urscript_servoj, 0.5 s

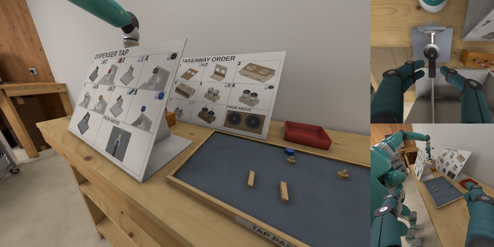R joints 21 61 30 118 134 -84 54, 335 -249 1169, 11 95 -29, 99 -13 -3, 126, tips 0 -75 146, 12 74 147, -12 74 147. L joints 113 98 -121 64 -63 79 -97, 403 653 1000, -2 0 -100, 22 -98 0, 30, tips 0 24 146, 12 -23 146, -12 -23 146. Torso joints 471. Base. Head 48 22. Camera 170 69 1059, 62 69 -37, 74 -67 0
servoj([0.3691, 1.0574, 0.5224, 2.0522, 2.3302, -1.4641, 0.9474]) # right
rq_move(0) # right
set_thumb([0.000, -0.075, 0.146]) # right
set_index([0.012, 0.074, 0.147]) # right
set_middle([-0.012, 0.074, 0.147]) # right
servoj([1.9671, 1.7018, -2.1191, 1.1087, -1.0944, 1.3866, -1.6949]) # left
rq_move(194) # left
set_thumb([0.000, 0.024, 0.146]) # left
set_index([0.012, -0.023, 0.146]) # left
set_middle([-0.012, -0.023, 0.146]) # left
set_torso([0.471])
set_base([0.000, 0.000, 0.0000])
set_head([0.8364, 0.3823])

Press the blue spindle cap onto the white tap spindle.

servoj([2.2369, 1.8401, -1.9554, 1.3330, -1.4014, 1.5781, -1.4433]) # left
rq_move(179) # left
set_thumb([0.000, 0.027, 0.146]) # left
set_index([0.012, -0.027, 0.146]) # left
set_middle([-0.012, -0.026, 0.146]) # left
set_base([0.000, 0.000, 0.0005])
